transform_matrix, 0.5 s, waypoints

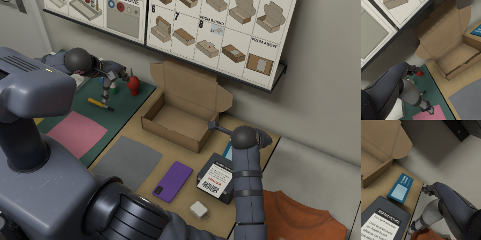R 550 -268 127, 0 0 -100, 100 0 0, 96, tips 15 -12 123, 21 106 124, 4 106 125, -13 107 122, -28 104 102. L 501 199 208, 0 0 -100, -100 0 0, 96, tips 15 12 123, 21 -106 124, 4 -106 125, -13 -107 122, -28 -104 102. Base. Camera -165 -488 1135, 54 36 -76, 53 -85 -2
right matrix: -0.001 1.000 -0.003 0.550 1.000 0.001 -0.002 -0.268 -0.002 -0.003 -1.000 0.127; gripper: 0.096; thumb: 0.015 -0.012 0.123; index: 0.021 0.106 0.124; middle: 0.004 0.106 0.125; ring: -0.013 0.107 0.122; little: -0.028 0.104 0.102
left matrix: 0.000 -1.000 -0.002 0.501 -1.000 0.000 -0.001 0.199 0.001 0.002 -1.000 0.208; gripper: 0.096; thumb: 0.015 0.012 0.123; index: 0.021 -0.106 0.124; middle: 0.004 -0.106 0.125; ring: -0.013 -0.107 0.122; little: -0.028 -0.104 0.102
base: 0.000 0.000 0.000

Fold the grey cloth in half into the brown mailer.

right matrix: -0.001 1.000 0.000 0.548 1.000 0.001 -0.001 -0.270 -0.001 0.000 -1.000 0.127
left matrix: 0.000 -1.000 -0.001 0.501 -1.000 0.000 0.001 0.198 -0.001 0.001 -1.000 0.209
base: 0.008 0.000 0.035
